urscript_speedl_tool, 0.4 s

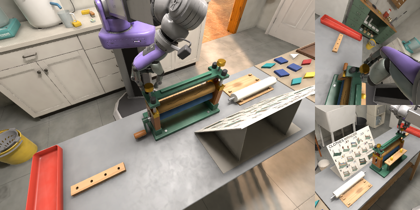R -52 309 350, 0 100 0, -100 0 -2, 30, tips 15 24 122, 24 69 123, 7 70 123, -8 31 78, -18 33 70. Base. Camera 586, -6 76 65, 100 7 0

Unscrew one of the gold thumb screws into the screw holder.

speedl(in_tool([0.000, 0.000, 0.000, 0.00, 0.00, 0.00]), a=5)
rq_move(229)
set_thumb([0.005, 0.053, -0.023])
set_index([-0.004, -0.035, -0.009])
set_middle([-0.003, -0.035, -0.012])
set_ring([0.000, -0.002, -0.010])
set_little([0.002, -0.003, -0.008])
set_base([0.000, 0.000, 0.000])
